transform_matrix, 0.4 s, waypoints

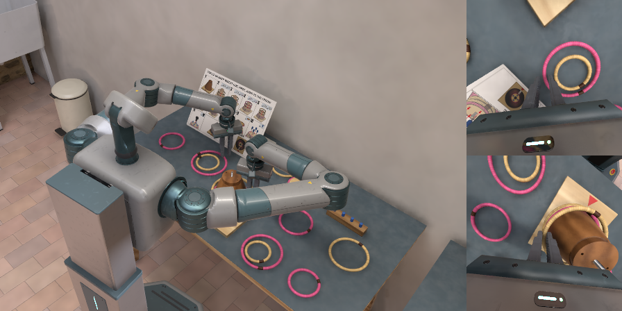R 467 -220 99, 0 0 -100, -24 97 0, 11. L 668 40 44, 0 0 -100, -79 61 0, 21. Base. Camera -625 -791 1410, 64 39 -67, 55 -83 4
right matrix: -0.971 -0.240 -0.003 0.467 -0.240 0.971 0.002 -0.220 0.003 0.003 -1.000 0.099; gripper: 0.011
left matrix: -0.610 -0.792 0.003 0.668 -0.792 0.610 0.002 0.040 -0.003 -0.001 -1.000 0.044; gripper: 0.021
base: 0.000 0.000 0.000

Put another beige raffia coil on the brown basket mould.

right matrix: -0.971 -0.240 0.000 0.467 -0.240 0.971 0.003 -0.220 0.000 0.003 -1.000 0.089; gripper: 0.000
left matrix: -0.610 -0.793 0.002 0.668 -0.793 0.610 0.002 0.041 -0.003 -0.001 -1.000 0.044
